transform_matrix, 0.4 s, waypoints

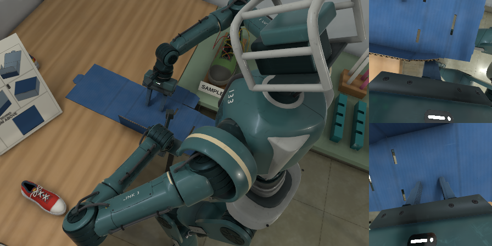R 402 -18 817, -10 33 -94, 96 29 0, 44. L 253 87 830, 10 -42 -90, -97 -22 0, 0. Base. Camera -32 585 1838, 25 -50 -83, -78 -61 13
right matrix: -0.272 0.957 -0.097 0.402 0.900 0.289 0.328 -0.018 0.342 0.002 -0.940 0.817; gripper: 0.044
left matrix: 0.200 -0.975 0.098 0.253 -0.880 -0.223 -0.420 0.087 0.431 -0.002 -0.902 0.830; gripper: 0.000
base: 0.000 0.000 0.000

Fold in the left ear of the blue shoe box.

right matrix: -0.274 0.957 -0.090 0.401 0.899 0.288 0.330 -0.018 0.342 0.009 -0.940 0.814
left matrix: 0.204 -0.969 0.139 0.258 -0.928 -0.236 -0.288 0.066 0.312 -0.070 -0.948 0.830
base: -0.001 0.000 0.000
